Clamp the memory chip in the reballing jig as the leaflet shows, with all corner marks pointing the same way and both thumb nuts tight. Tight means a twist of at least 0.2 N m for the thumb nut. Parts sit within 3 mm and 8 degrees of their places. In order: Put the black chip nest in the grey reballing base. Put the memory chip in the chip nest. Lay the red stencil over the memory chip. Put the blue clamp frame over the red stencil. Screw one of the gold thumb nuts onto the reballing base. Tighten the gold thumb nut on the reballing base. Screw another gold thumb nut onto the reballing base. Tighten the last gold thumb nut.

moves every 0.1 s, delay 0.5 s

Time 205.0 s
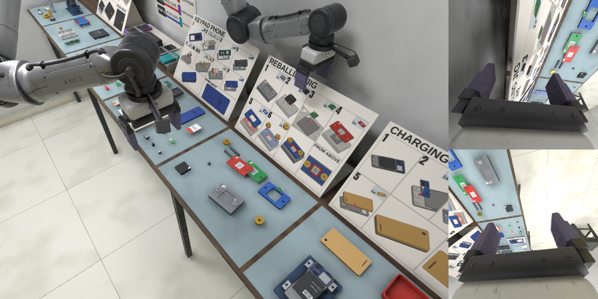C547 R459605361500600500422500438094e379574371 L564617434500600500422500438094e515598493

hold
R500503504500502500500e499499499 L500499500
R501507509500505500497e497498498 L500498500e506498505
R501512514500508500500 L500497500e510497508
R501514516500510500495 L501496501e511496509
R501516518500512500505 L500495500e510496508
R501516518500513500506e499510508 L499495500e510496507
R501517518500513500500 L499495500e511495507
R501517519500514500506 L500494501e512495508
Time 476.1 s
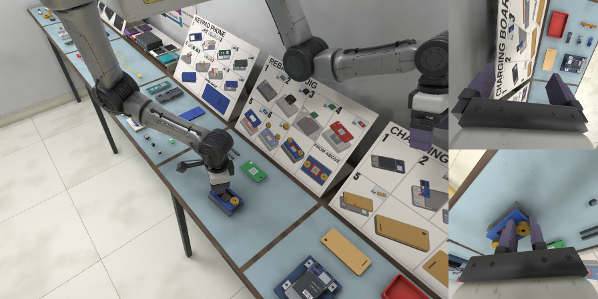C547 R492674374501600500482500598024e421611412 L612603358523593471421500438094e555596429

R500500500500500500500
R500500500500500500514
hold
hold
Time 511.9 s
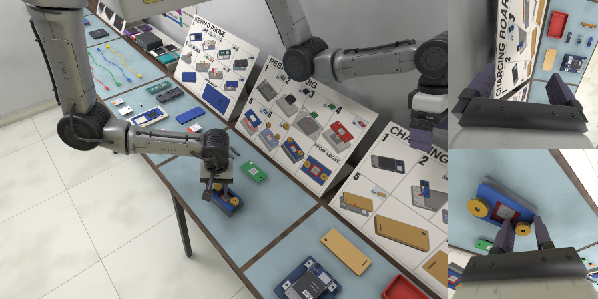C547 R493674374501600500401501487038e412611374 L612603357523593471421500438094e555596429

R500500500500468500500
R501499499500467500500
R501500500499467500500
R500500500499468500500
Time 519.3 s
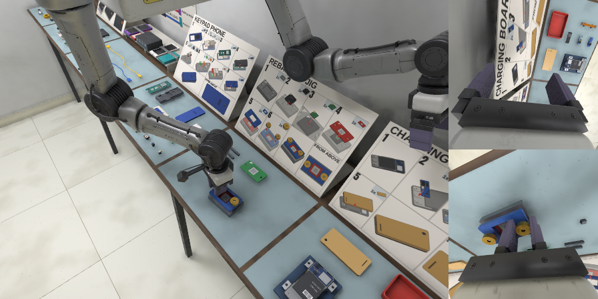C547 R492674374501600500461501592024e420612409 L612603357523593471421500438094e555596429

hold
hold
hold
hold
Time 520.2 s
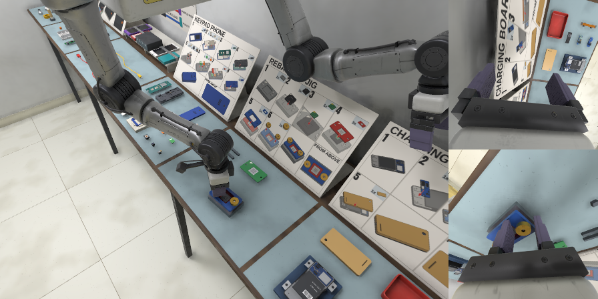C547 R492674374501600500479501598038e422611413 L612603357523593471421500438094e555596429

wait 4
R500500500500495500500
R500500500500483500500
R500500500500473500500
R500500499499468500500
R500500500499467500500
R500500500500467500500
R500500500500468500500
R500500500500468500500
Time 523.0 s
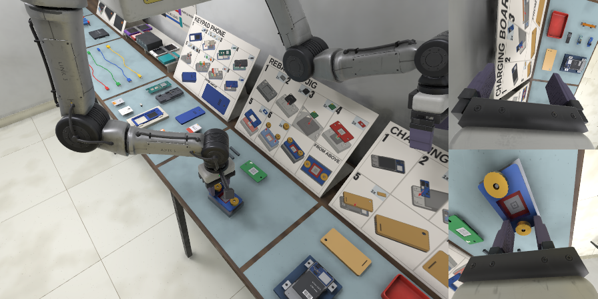C547 R492674374502600499421501439038e412610372 L612603357523593471421500438094e555596429

R500499500499467500500
R500499500500467500500
R500500499500468500500
R500500500500473500500
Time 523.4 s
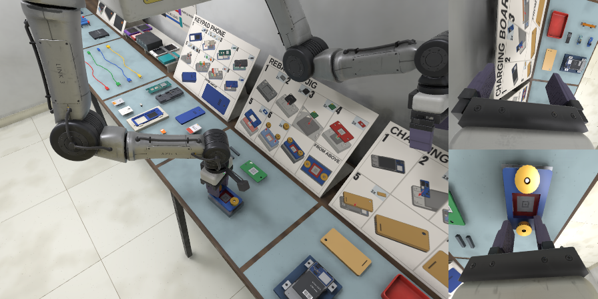C547 R492674374501600500462500408038e413608363 L612603357523593471421500438094e555596429

R500500500500484500500
hold
hold
hold
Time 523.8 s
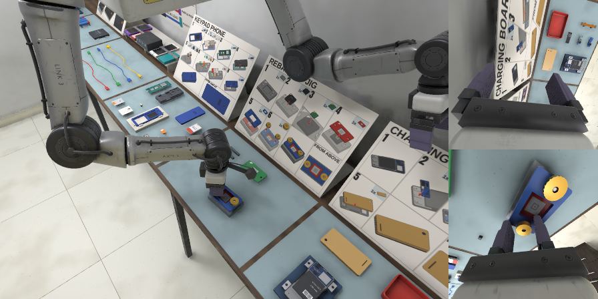C547 R492674374501600500508499400038e415605356 L612603357523593471421500438094e555596429

hold
hold
hold
R500500501500500500497
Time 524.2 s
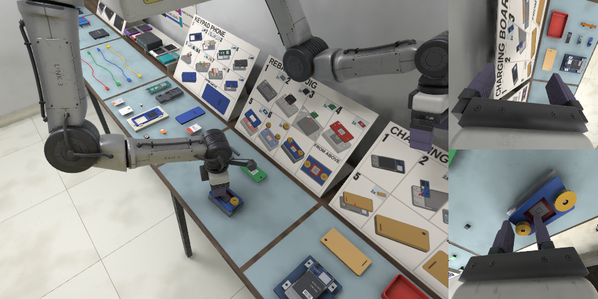C547 R492674374502600500522499402038e416604353 L612603357523593471421500438094e555596429

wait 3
R500500500500500500497
hold
R500500500500500500497
hold
R500500500500500500497
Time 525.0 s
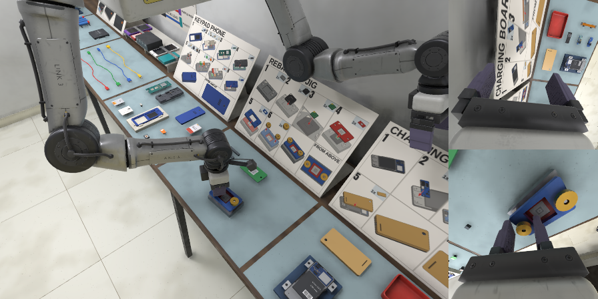C547 R492674374501600500522499402033e416604354 L612603357523593471421500438094e555596429

hold
R500500500500500500497
hold
R500500500500500500497
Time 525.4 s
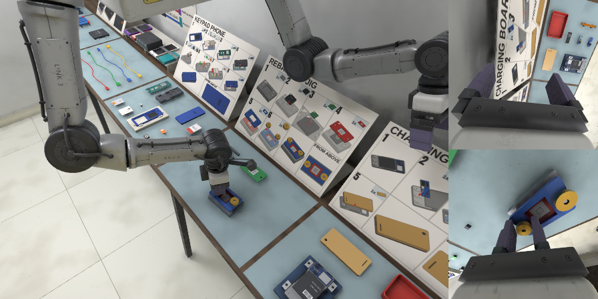C547 R492674374501600500522499402027e416604354 L612603357523593471421500438094e555596429

hold
hold
hold
hold
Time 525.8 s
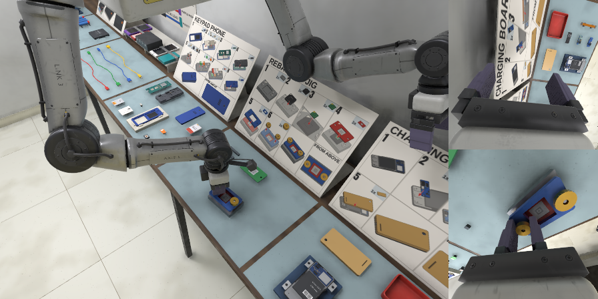C547 R492674374501600500522499402024e416604354 L612603357523593471421500438094e555596429

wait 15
R500500500500506500500
R500500500501522500500
R500500500501535500500
R500500500500541500500
R500500500500542500500
R500500500501542500500
R500500500501542500500
R500500500501542500500
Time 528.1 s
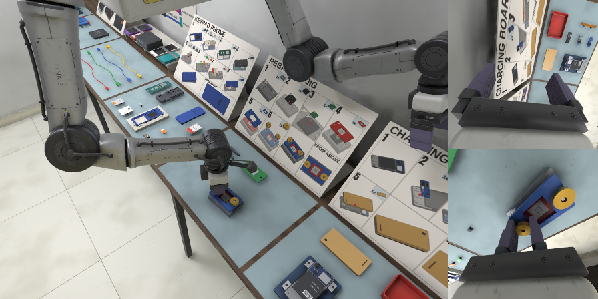C547 R492674374502600500495500400024e414606358 L612603357523593471421500438094e555596429

R500500500501542500500
R500500500501542499500
R500500500500542499500
R500500500500542500500
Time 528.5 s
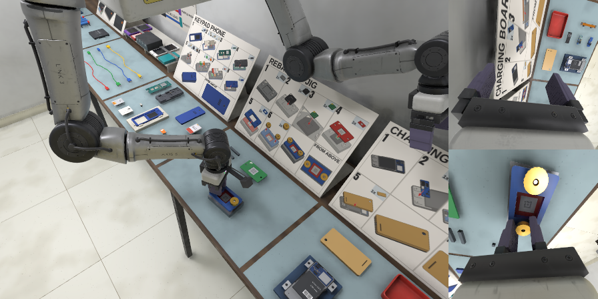C547 R492674374501600500446501416024e412610369 L612603357523593471421500438094e555596429

R500500500501542500500
R500500500501542500500
R500500500501542500500
R500500500500542500500
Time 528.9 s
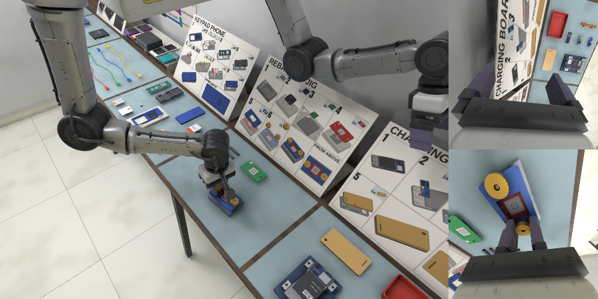C547 R492674374502600500408501461024e412612382 L612603357523593471421500438094e555596429

R500500499500542500500
R500500499500542499500
R500500499501542499500
R500500499501533500500
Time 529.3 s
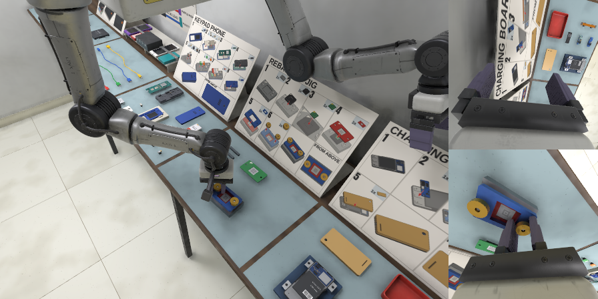C547 R492674374501600500404501527024e414613396 L612603357523593471421500438094e555596429

R500500499500495500500
hold
hold
hold
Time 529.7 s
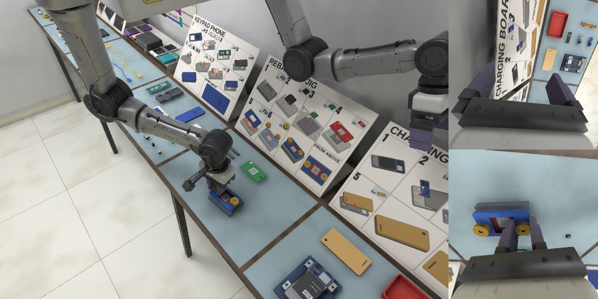C547 R492674374501600499430501572024e420612410 L612603358523593471421500438094e555596429

hold
R500500500500500500514
hold
hold
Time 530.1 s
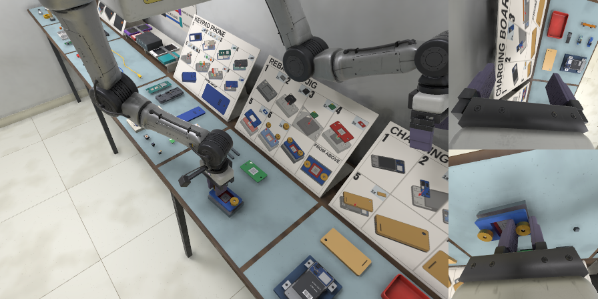C547 R492674373501600500433501574024e420612410 L612603357523593471421500438094e555596429

hold
hold
hold
hold
hold
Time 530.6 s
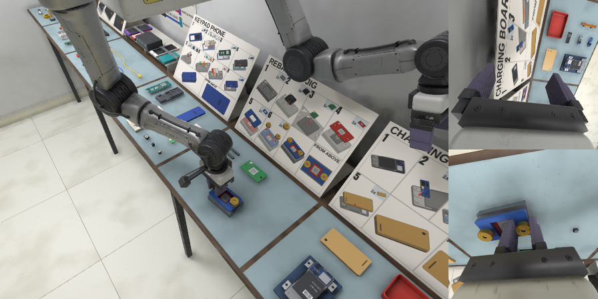C547 R492674373501600500433501574030e420612410 L612603357523593471421500438094e555596429

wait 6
R500500500500494500500
R500500500500482500500
R500500500500472500500
R500500500500468500500
R500500500499467500500
R501500500499467500500
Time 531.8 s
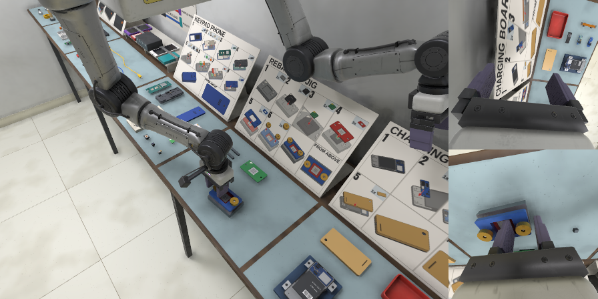C547 R492674373501600500433501574038e420612409 L612603357523593471421500438094e555596429

R501500501500468500500
R500500501500468500500
R499500500500468500500
R500500500500473500500
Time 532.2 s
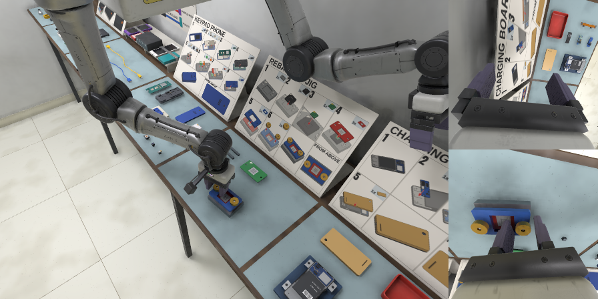C547 R492674374501600500410501543038e416613401 L612603357523593471421500438094e555596429

hold
R501500501500496500500
hold
hold
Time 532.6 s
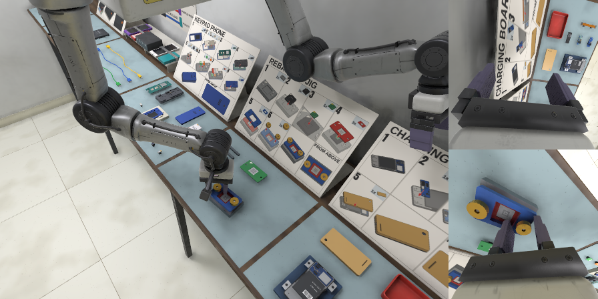C547 R492674374501600499400501497038e413613391 L612603357523593471421500438094e555596429

hold
hold
R500500500
hold
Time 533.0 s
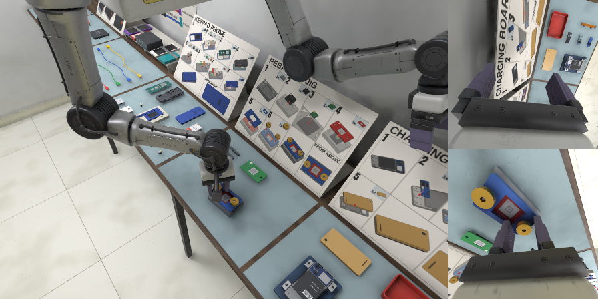C547 R492674374501600499402501479038e413613389 L612603357523593471421500438094e555596429

hold
R500500500500500500497
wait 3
R500500500500500500497
hold
R500500500500500500497
hold
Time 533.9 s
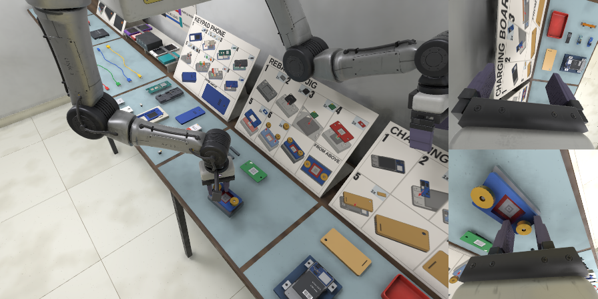C547 R492674374501600500402501479036e413613389 L612603357523593471421500438094e555596429

R500500500500500500497
hold
R500500500500500500497
hold
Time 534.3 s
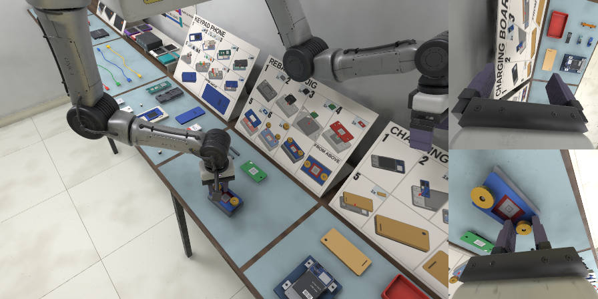C547 R492674374501600500402501479029e413613389 L612603357523593471421500438094e555596429

R501500500500500500497
hold
hold
hold
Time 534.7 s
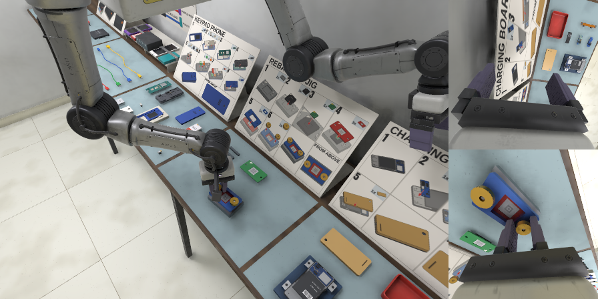C547 R492674374501600500402501479025e412613389 L612603357523593471421500438094e555596429

hold
hold
R500500500
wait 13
R500500500500502500500
R500500500500506500500
R500500500500510500500
R500500500500498500500
hold
hold
hold
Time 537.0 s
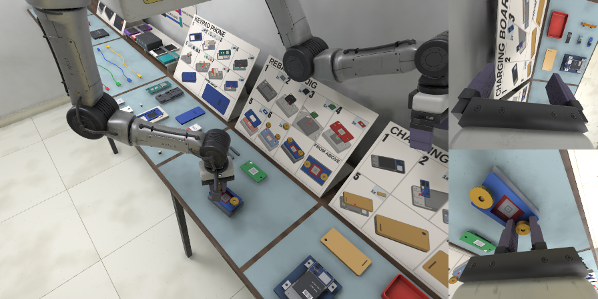C547 R492674374501600499402501481024e413613389 L612603357523593471421500438094e555596429

hold
R500500500500500500514
hold
hold
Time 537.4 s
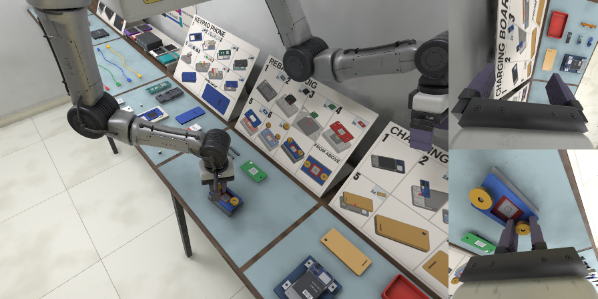C547 R492674374501600499402501481024e413613389 L612603357523593471421500438094e555596429

hold
hold
hold
hold
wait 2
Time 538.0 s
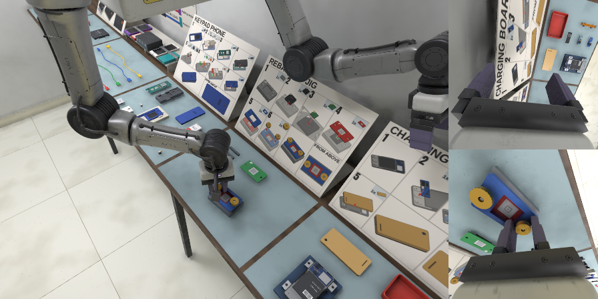C547 R492674374501600500402501481038e413613389 L612603357523593471421500438094e555596429

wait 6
R500499500501500501500
hold
R500498499
hold
hold
hold
R500500500500500500462
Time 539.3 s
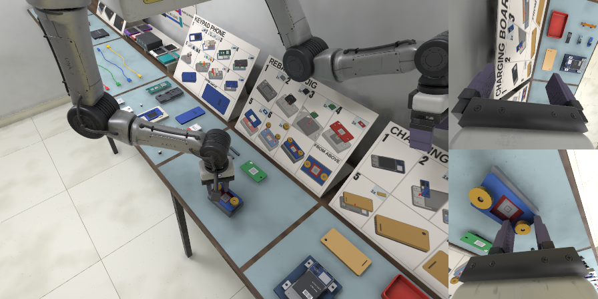C547 R492674374500600500402500481038e413613389 L612603357523593471421500438094e555596429

hold
hold
hold
hold
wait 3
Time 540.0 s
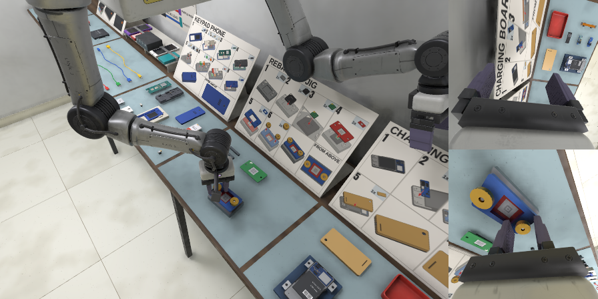C547 R492673374500600500402500481038e413613389 L612603357523593471421500438094e555596429

hold
hold
hold
hold
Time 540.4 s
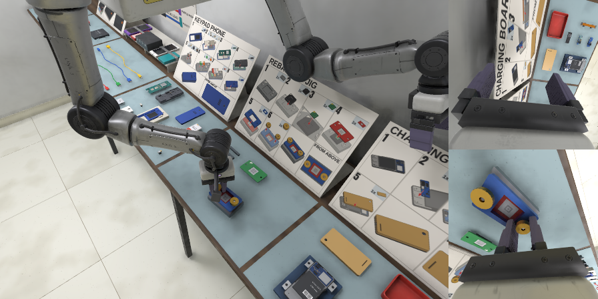C547 R492673374500600500402500481024e413613389 L612603357523593471421500438094e555596429

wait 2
R500502500
R500503500
R500504500
hold
R500505500500501500500
R500505500500502500500
R500505500500503500500
R500505500500503500500
R500505500500503500500
R500505500500503500500
R500505500500504500500
R501505500500504500500
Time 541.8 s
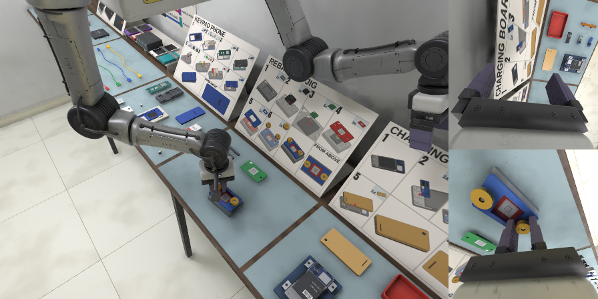C547 R492673374500600500402500482024e413613389 L612603357523593471421500438094e555596429

R500505500500503500500
R500505500500503500500
R500505500500504500500
R500505500500504500500
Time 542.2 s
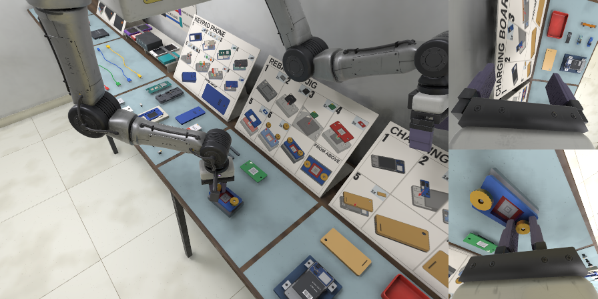C547 R492673374500600500401500486024e413613390 L612603357523593471421500438094e555596429

R500504500500503500500
R500504500500503500500
R500504500500504500500
R500504500500504500500
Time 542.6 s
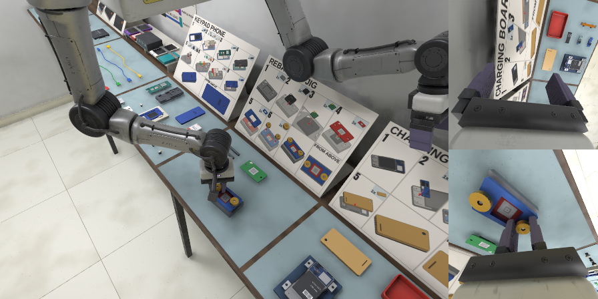C547 R492673374500600500400500491024e413613391 L612603357523593471421500438094e555596429

R500505500500503500500
R500505500500503500500
R500505500500504500500
R500505500500504500500
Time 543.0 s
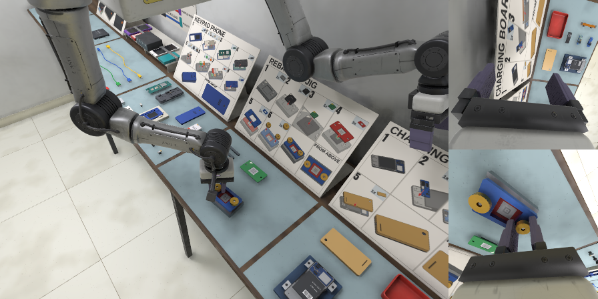C547 R492673374500600500400500494024e414613392 L612603357523593471421500438094e555596429

R500505500500504500500
R500505500500504500500
R500505501500504500500
hold
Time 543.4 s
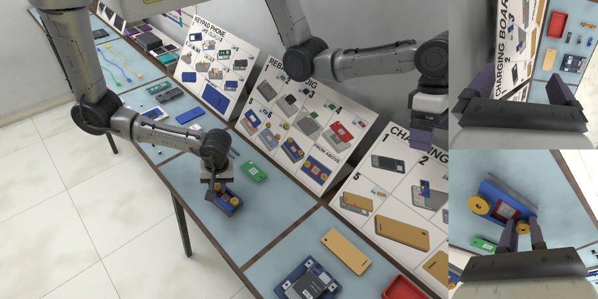C547 R492673374500600500400500497024e414613393 L612603357523593471421500438094e555596429

R500505501500503500500
R500505501500504500500
R500505501500504500500
R500505501500504500500
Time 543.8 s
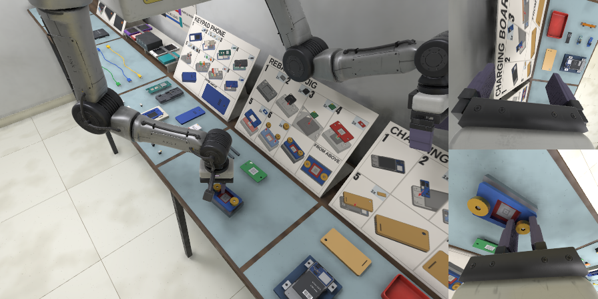C547 R492673374500600500400500502024e414613394 L612603357523593471421500438094e555596429

R500505501500504500500
R500505501500504500500
R500505501500504500500
R500505501500504500500
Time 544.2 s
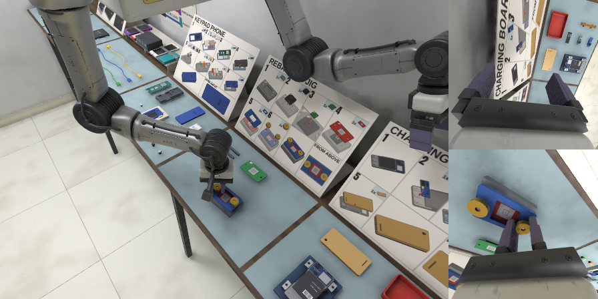C547 R492673374500600500400500506024e414613395 L612603357523593471421500438094e555596429

R500505501500504500500
R500505501500504500500
R500505501500504500500
R500505501500504500500
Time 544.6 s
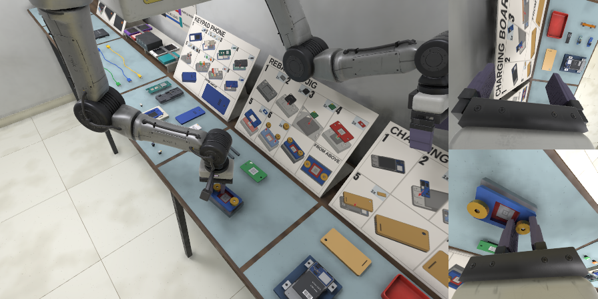C547 R492673374500600500400500509024e415613396 L612603357523593471421500438094e555596429

R500505501500504500500
R500505501500504500500
R500505500500504500500
R500505500500504500500
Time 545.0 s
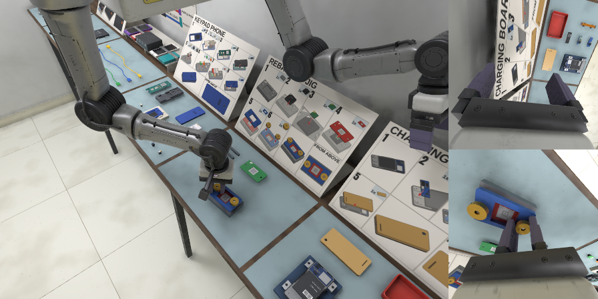C547 R492673374500600500401500513024e415613397 L612603357523593471421500438094e555596429

hold
hold
hold
hold
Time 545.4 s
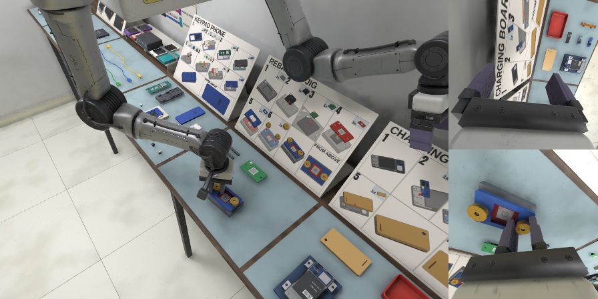C547 R492673374500600500401500517024e415613398 L612603357523593471421500438094e555596429

hold
hold
hold
R500504500500503500500
hold
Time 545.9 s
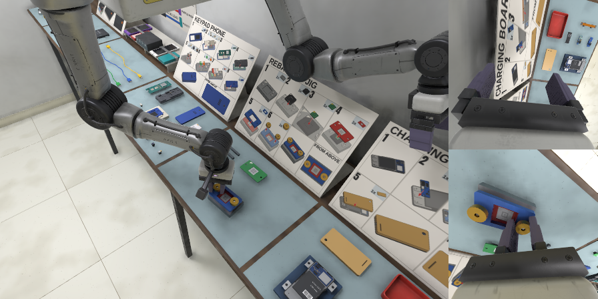C547 R492673374500600500402500519024e415613398 L612603357523593471421500438094e555596429

R500504500500504500500
R500504500500504500500
R500504500500505500500
R500505500500505500500
R500504500500504500500
R500504500500504500500
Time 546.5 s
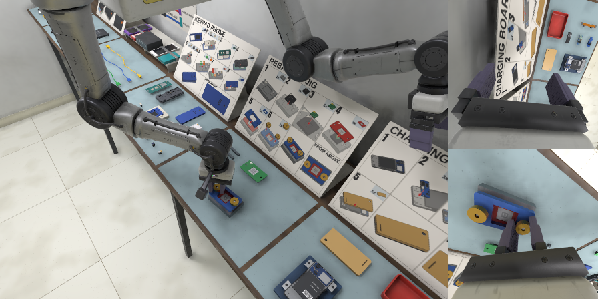C547 R492673374500600500402500521024e416613399 L612603357523593471421500438094e555596429

R500504500500504500500e500500499
R500504500500505500500
R500504500500505500500
R500504500500505500500
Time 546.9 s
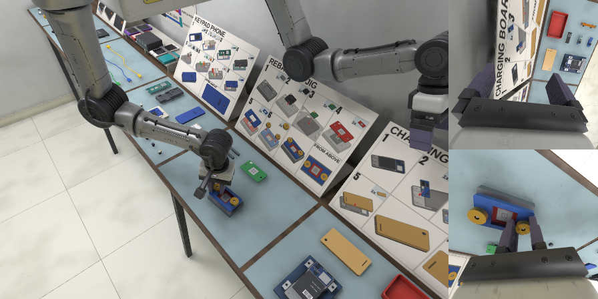C547 R492673374500600500403500525024e416613400 L612603357523593471421500438094e555596429

R500504500500504500500
R500504500500504500500
R500504500500504500500
hold
